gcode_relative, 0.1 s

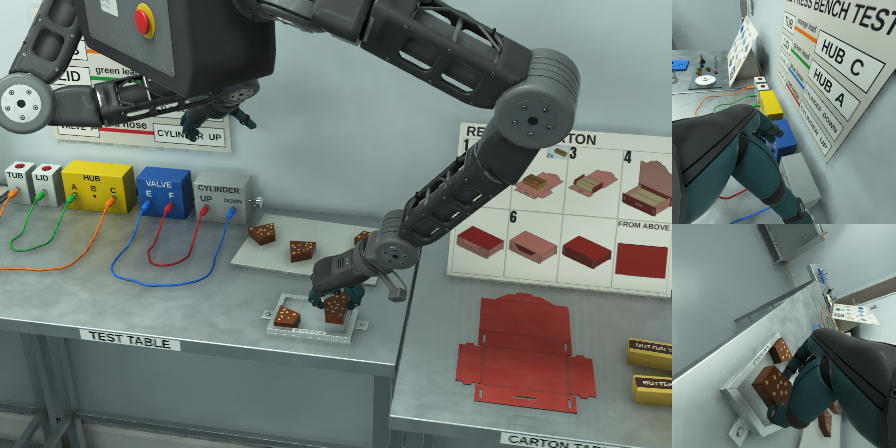R 165 -155 53, 31 33 -89, -73 68 0, 23, tips 15 20 124, 15 72 125, 6 45 63, -10 42 56. L 213 240 254, 56 27 -78, 57 -81 13, 96, tips 15 12 123, 21 -106 124, 4 -106 125, -13 -107 122. Base. Camera -627 -1074 920, 57 65 -50, 76 -66 0

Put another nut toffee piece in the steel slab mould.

T1 G91 G1 X0.8 Y0.6 Z-2.3 A-0.4 B0.4 C0.2 S7.7
